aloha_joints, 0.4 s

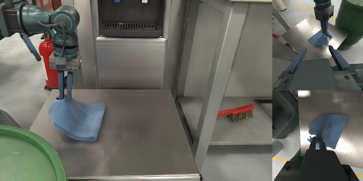R joints 43 3 14 0 -98 -88, 331 -432 538, -10 10 -99, 70 -70 -14, 11. L joints -38 7 14 43 -61 -63, 381 -275 621, 0 -76 -64, -100 0 0, 80. Torso joints 285. Camera 56 -971 909, 64 57 -52, 68 -74 3
[-0.670, 0.007, 0.014, 0.748, -1.072, -1.100, 1.00, 0.755, 0.003, 0.014, 0.007, -1.712, -1.539, 0.13, 0.285]

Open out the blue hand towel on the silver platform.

[-0.671, 0.007, 0.014, 0.748, -1.072, -1.099, 1.00, 0.755, 0.003, 0.014, 0.007, -1.713, -1.538, 0.12, 0.285]
